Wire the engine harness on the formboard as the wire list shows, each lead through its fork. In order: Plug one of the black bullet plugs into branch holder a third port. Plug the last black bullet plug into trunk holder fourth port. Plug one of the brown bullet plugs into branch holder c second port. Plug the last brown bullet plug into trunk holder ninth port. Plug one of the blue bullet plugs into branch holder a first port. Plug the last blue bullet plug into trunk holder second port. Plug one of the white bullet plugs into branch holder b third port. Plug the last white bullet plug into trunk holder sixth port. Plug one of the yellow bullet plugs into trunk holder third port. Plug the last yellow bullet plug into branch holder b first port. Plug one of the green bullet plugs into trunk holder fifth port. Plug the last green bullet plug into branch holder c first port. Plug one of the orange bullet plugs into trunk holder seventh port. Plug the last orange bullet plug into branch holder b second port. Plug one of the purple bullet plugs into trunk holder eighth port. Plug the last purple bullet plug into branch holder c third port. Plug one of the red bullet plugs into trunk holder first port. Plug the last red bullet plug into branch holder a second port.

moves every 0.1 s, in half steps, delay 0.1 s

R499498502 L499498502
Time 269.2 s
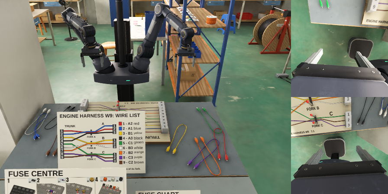C531 R414650592500600500400500502110e370581656 L570659613500600500400500501110e533576677

R499494502 L499494502
R499482502e500482500 L499482502e500482500
R499464502e500464500 L499464502e500464500
R499450502e500454500 L499450502e500454500
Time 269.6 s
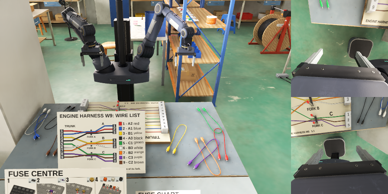C531 R414646592500600500400500502110e370578656 L570655613500600500400500501110e533573677

R499448502e500456500 L498446503e499456502
R501450503e500458500 L499450502e499456502
R500452504e500456500 L501452503e500456500
R498456503e500458500 L499456502e500458500
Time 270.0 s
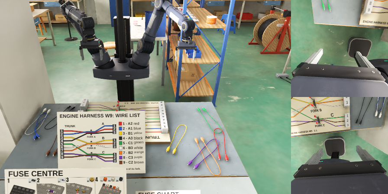C531 R415635592500600500400500502110e370568656 L570645613500600500400500501110e533564677

R498460503e500458500 L499458502e500458500
R499468502e499460497 L499466502e502458497
R499482502e498472496 L499482502e502470497
hold
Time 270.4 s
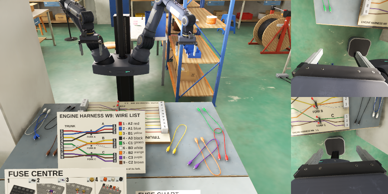C531 R414629592500600500400500502110e370560656 L570638613500600500400500501110e533555677

L498500503
hold
hold
hold
B504502500
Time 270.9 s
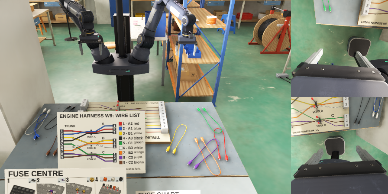C531 R414629592500600500400500502110e370560656 L570638613500600500400500501110e533555677

B512506500
B522510501
B532515502
B541519502
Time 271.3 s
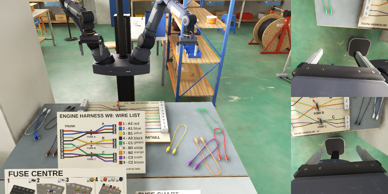C531 R416628588500600500400500501110e372560651 L572638609500600500400500501110e535555672

B548523502
B554526502
B558528502
B562529502
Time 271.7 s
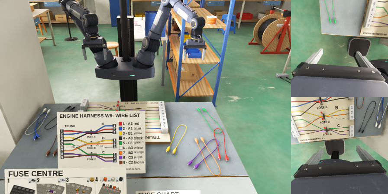C531 R428629564500600500400500501110e384560624 L583638586500600500400500500110e547555647

B562530502
B562530502
B560529502
B556526503
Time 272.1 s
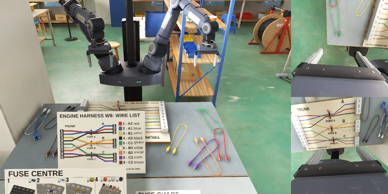C531 R441629538500600500400500500110e397560598 L596638561500600500400500500110e560555622

B549523502
R496498507 B542520502
B534516501
B524511501
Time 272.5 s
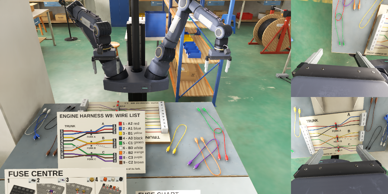C531 R450629519500600500400500500110e404560583 L605638543500600500400500499110e567555607

B515507501
hold
hold
hold
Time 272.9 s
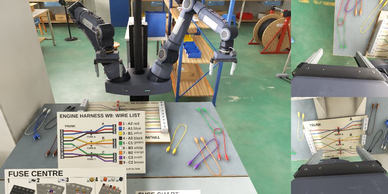C531 R454629512500600500400500499110e407560576 L609639537500600500400500499110e570555601

hold
hold
R490508508500512500460
R477516519500528500460
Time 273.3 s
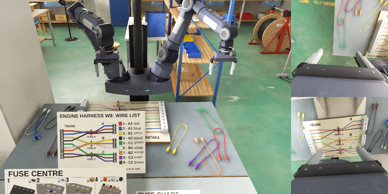C531 R454629512500600500400500499110e407560575 L609638537500600500400500499110e570555600

R464526529500544500460
R454532533500556500460
R451538536500562500460
R449540537500564500460
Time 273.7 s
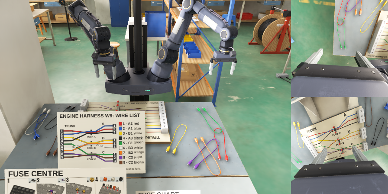C531 R446635518500600500406500534070e407558585 L609638537500600500400500499110e570555600

R446542540500566500460
R445540541500566500460
R446540542500566500467
R447542541499566502500
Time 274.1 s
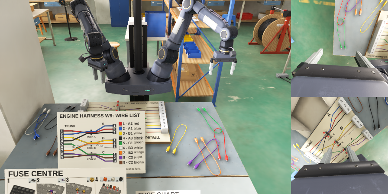C531 R434644526500600501432500574035e408556595 L609638537500600500400500499110e570555600

R447544541499568502500
R447542538500566500500
R447542538500566500500
R449544537500564500500
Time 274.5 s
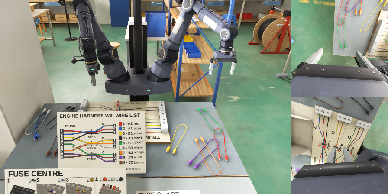C531 R423653534500600501475499597023e409555600 L609638537500600500400500499110e570555600

R448542539500566500500
R448540539500566500500
R448540539499566502500
R449540537499566502500
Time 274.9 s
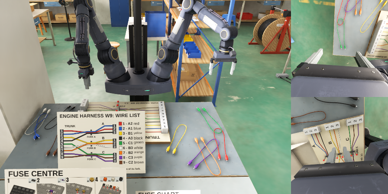C531 R414661541500600501518499598023e410555602 L609638537500600500400500499110e570555600

R448540536500566500500
R448540536500566500500
R448538539499566502500
R450538540499566502500
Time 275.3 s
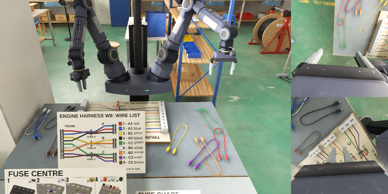C531 R402671549500600500567500575023e409555601 L609638537500600500400500499110e570555600

R448540539500566500500
R447540538500564500500
R447542538502566501500
R448544539502566501500
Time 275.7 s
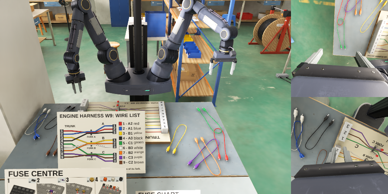C531 R391680557500600500594500535023e405557597 L609638537500600500400500499110e570555600

R449548537499566502500
R450550540499566502500
R454550538500562500500e457526474
R460546532500552500500e457528479
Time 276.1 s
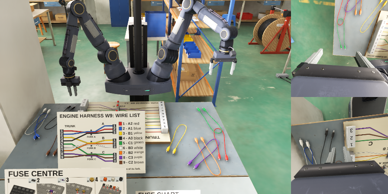C531 R380690565500600500599500487023e398561591 L609638537500600500400500499110e570555600

R468538525499542502500
R480526518499528502500
R491512511500514500500
hold
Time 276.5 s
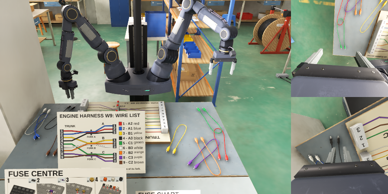C531 R375698569500600500592500461023e392565588 L609638537500600500400500499110e570555600

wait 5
R501498503
hold
hold
hold
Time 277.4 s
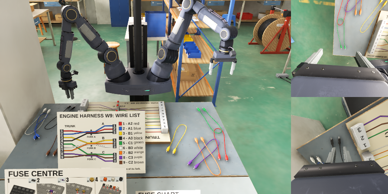C531 R375698570500600500592500461023e392565588 L609638537500600500400500499110e570555600

R499524502500498500500e488514474
R501548503500496500500e472532453
R501560503500496500500e464544448
R501558503499496502500e460546457
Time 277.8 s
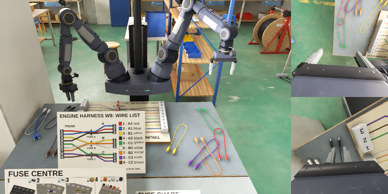C531 R375706570501600500593499462023e388571580 L609638537500600500400500499110e570555600

R501554503e462546466
R501546503e468540476
R501538503e475534483
R499528502
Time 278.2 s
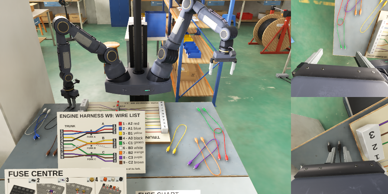C531 R375716570500600500593500464023e381580575 L609638537500600500400500499110e570555600

R500516500 L501498503
hold
R501498503500500500500
R501498503
hold
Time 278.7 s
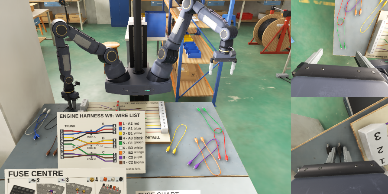C531 R375718570500600500593500464023e379582573 L609638537500600500400500499110e570555600

hold
R499500502500500500477
hold
hold
R502498501
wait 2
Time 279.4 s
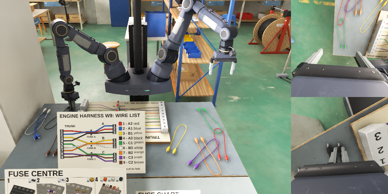C531 R375718570500600500593500464012e379582573 L609638537500600500400500499110e570555600

R499486502
R499462502
R500434500
R502408497500498500500
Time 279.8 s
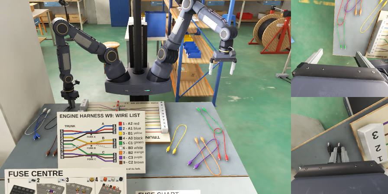C531 R374713570500600500593500464011e384575577 L609638537500600500400500499110e570555600

R510398483500486500500e575424554
R523402462500466500500e573434553
R536426445501450498500
R544456431501440498500
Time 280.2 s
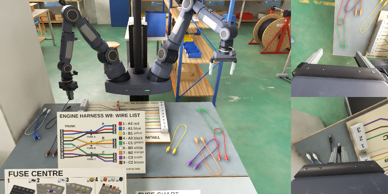C531 R378693564500600500598500479011e398561587 L609638537500600500400500499110e570555600

R546480427500434500500
R545492425500432500500
R544496426500432500500
R546496427498434499500
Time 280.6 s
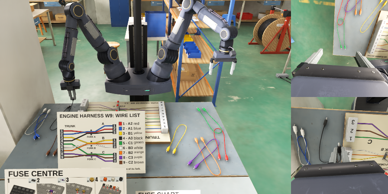C531 R387689549500600501597500526011e400562582 L609638537500600500400500499110e570555600

R546494427498434499500
R545494425500434500500
R545496422500434500500e492520460
R547496423501434498500
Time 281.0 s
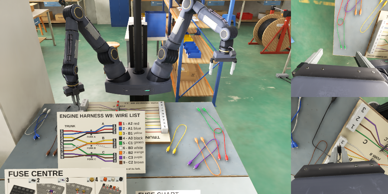C531 R397688533499600501573500569011e400565574 L609638537500600500400500499110e570555600

R545498429499436497500
R548498428498436499500
R545508429498434499500
R541524429500436500500
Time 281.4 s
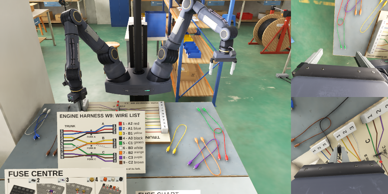C531 R407688517500600501533500594011e399570564 L609638537500600500400500499110e570555601

R526550441500448500500
R512578461498464499500
R497584482498482499500
R493566496e491546462
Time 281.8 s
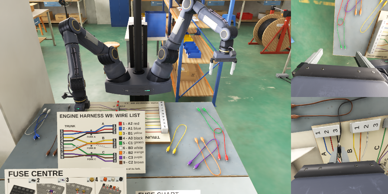C531 R412701506500600501500499600011e398581551 L609638537500600500400500499110e570555601

R495542501
hold
R499502502
hold
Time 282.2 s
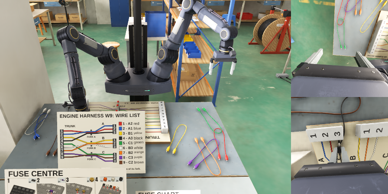C531 R411708505500600501499499600011e397585548 L609638537500600500400500499110e570555601

hold
hold
R493502500
R486504501
R481504500
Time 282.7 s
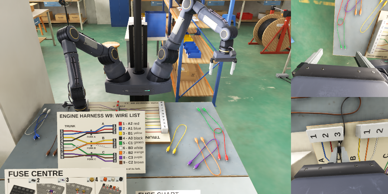C531 R409709505500600501499499600011e397585548 L609638537500600500400500499110e570555601

R481500500
R483500501
R483498501
R480498502499500502500
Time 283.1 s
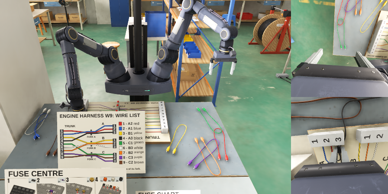C531 R407709505501600501499499600011e395586549 L609638537500600500400500499110e570555601

R477498503
R478498501
R487498502
R493498503
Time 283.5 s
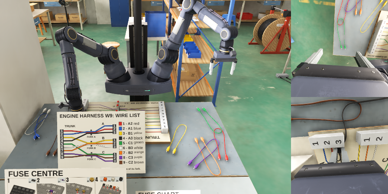C531 R405709505501600500499500600011e394586549 L609638537500600500400500499110e570555601

R499498502
R501498503
R503500502
hold
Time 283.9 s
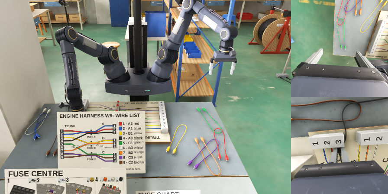C531 R405709505500600500499500600011e395586549 L609638537500600500400500499110e570555601

hold
hold
R503498502500500500514
R503498502500500500511
hold
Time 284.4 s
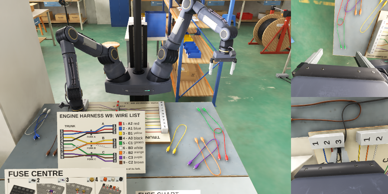C531 R405709505499600500499500600011e396586549 L609638537500600500400500499110e570555601

hold
hold
hold
R501486503
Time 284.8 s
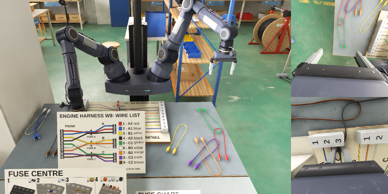C531 R406709505499600500499500600022e396586548 L609638537500600500400500499110e570555601

R502462501
R501434505500504500500
R495410516500512500500e501448557
R485408533500528500500
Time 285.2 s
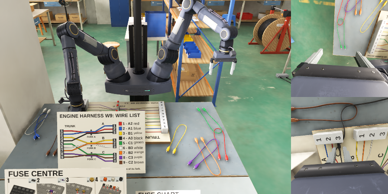C531 R406696506499600500503500600022e396578556 L609638537500600500400500499110e570555601

R470432557501546498500
R461460572501560498500
R455482578500566500500
R454496580500566500500
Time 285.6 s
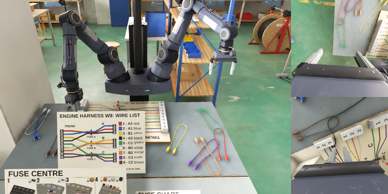C531 R400687517500600500535500594022e397569567 L609638537500600500400500499110e570555601

R453500582500566500500
R454500580500566500500
R454502580500566500500
R456502576500564500500
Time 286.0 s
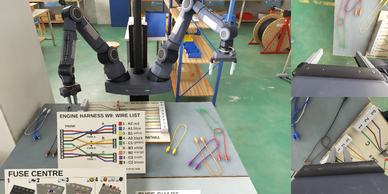C531 R389687536500600500579500562022e399563579 L609638537500600500400500499110e570555600

R455502578502566501500
R455500578502566501500
R456502581500566500500
R454508580500564500500
